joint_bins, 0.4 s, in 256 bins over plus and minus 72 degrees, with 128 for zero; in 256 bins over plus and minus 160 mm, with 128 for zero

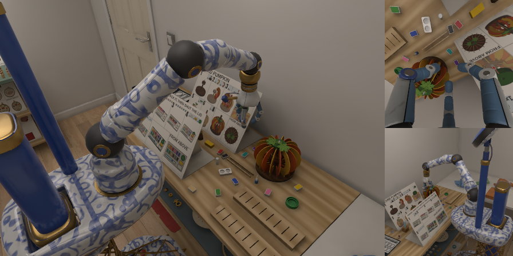R joints 33 45 40 82 -30 64 -15, 593 -73 202, 0 0 -100, 89 46 0, 41, tips 0 -28 146, 25 14 147, -25 14 147. Torso joints 590. Base. Camera -58 -645 821, 45 66 -60, 80 -60 -6

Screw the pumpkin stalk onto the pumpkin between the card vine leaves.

129 128 134 132 124 128 106 73 128 128 128 128 128 128 128 128 128 128 128 128 128
